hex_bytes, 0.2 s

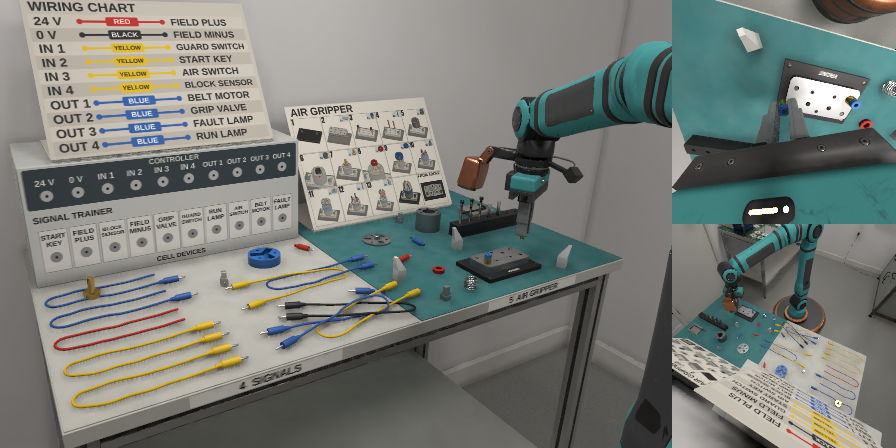R 392 413 1097, 0 100 1, -55 0 -83, 14. Base. Camera 485, 1 35 94, 100 -2 0

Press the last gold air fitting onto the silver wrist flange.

82186F87F7F881A810F15800800800
